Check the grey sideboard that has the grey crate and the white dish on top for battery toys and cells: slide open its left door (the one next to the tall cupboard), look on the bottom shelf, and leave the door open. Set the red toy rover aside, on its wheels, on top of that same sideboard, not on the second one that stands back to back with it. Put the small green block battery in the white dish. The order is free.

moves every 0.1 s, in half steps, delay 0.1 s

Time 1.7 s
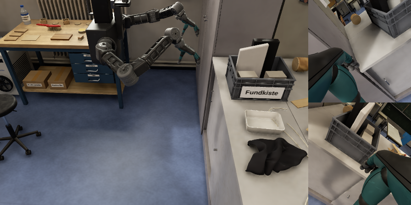C539 R547703598500600500600500493096t515488623i521606624m504606625r487607622e457693550 L562707710500600500400500507096t515512623i521394624m504394625r487393622e493696782

hold
R500502500 L500502500
R500506500e500508500 L500506500e500508500
R500514500e500514500 L500514500e500514500
R500522500e500522500 L500522500e500522500
R500528500e500528500 L500528500e500528500
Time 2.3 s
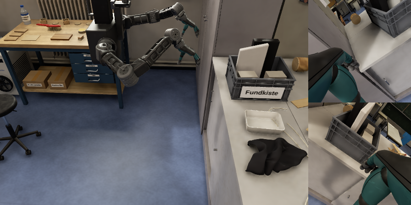C539 R547704598500600500600500493096t515488623i521606624m504606625r487607622e457695550 L562708710500600500400500507096t515512623i521394624m504394625r487393622e493698782

R500536500e500536500 L500536500e500536500
R500540500e500540500 L500542500e500540500
R500546500e498544499 L500548500e499544502
R500554500e498548499 L500554500e499548502
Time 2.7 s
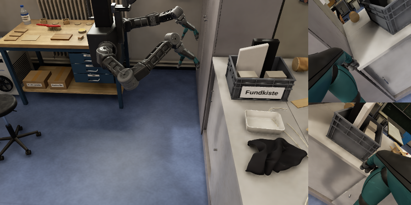C539 R547712598500600500600500493096t515488623i521606624m504606625r487607622e457702550 L562716710500600500400500507096t515512623i521394624m504394625r487393622e493705782

R500554500e498548499 L500552500e499550502
R500550500e500548500 L500548500e500548500
R500546500e500546500 L500546500e500548500
R500544500e500546500 L500546500e500546500
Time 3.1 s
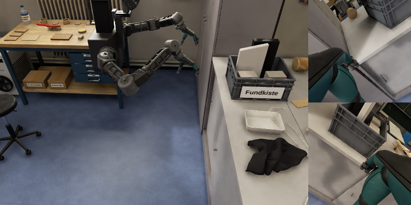C539 R547723598500600500600500493096t515488623i521606624m504606625r487607622e457712549 L562727710500600500400500507096t515512623i521394624m504394625r487393622e493715783

R500542500e500544500 L500544500e500546500
R500546500e500546500 L500546500e500546500
R500548500e500548500 L500548500e500548500
R500548500e500548500 L500548500e500548500
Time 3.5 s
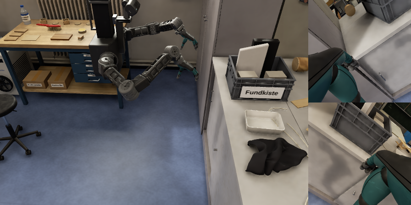C539 R548732598500600500600500493096t515488623i521606624m504606625r487607622e457722549 L562736710500600500400500507096t515512623i521394624m504394625r487393622e493725783

R500548500e500548500 L500546500e500546500
R500544500e500546500 L500544500e500544500
R500540500e500542500 L500540500e500542500
R500542500e500542500 L500542500e500544500
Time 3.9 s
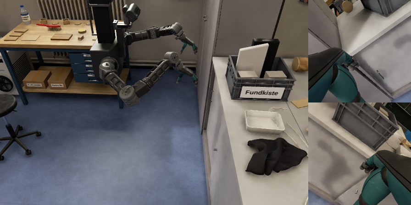C539 R547742598500600500600500493096t515488623i521606624m504606625r487607622e457732549 L562746710500600500400500507096t515512623i521394624m504394625r487393622e493735783

R500544500e500544500 L500544500e500544500
R500546500e500546500 L500546500e499546502
R500544500e500544500 L500544500e500544500
R500546500e500544500 L500546500e500544500
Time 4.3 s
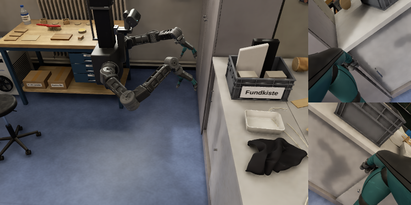C539 R547751598500600500600500493096t515488623i521606624m504606625r487607622e457741549 L562756710500600500400500507096t515512623i521394624m504394625r487393622e493744783

R500542500e500544500 L500542500e500544500
R500544500e500544500 L500544500e500544500
R500542500e500542500 L500542500e500542500
R500542500e500542500 L500542500e500542500
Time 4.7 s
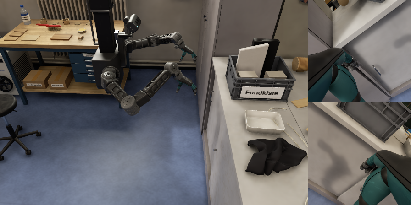C539 R547761598500600500600500493096t515488623i521606624m504606625r487607622e457750549 L562765710500600500400500507096t515512623i521394624m504394625r487393622e493753783

R500540500e500542500 L500540500e500542500
R500542500e500542500 L500542500e500542500
R500542500e500542500 L500542500e500542500
R500542500e500542500 L500542500e500542500
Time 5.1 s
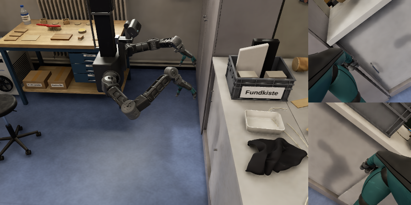C539 R547770598500600500600500493096t515488623i521606624m504606625r487607622e457759549 L562774710500600500400500507096t515512623i521394624m504394625r487393622e493762783

R500540500e500542500 L500540500e500542500
R500542500e500542500 L500542500e500542500
R500542500e500542500 L500542500e500542500
R500540500e500542500 L500540500e500542500
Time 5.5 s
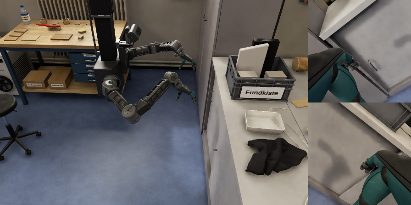C539 R548778598500600500600500493096t515488623i521606624m504606625r487607622e457768549 L562783710500600500400500507096t515512623i521394624m504394625r487393622e493771782

R500542500e500542500 L500542500e500542500
R500542500e500542500 L500542500e500542500
R500542500e500542500 L500542500e500542500
R500538500e500540500 L500538500e500540500
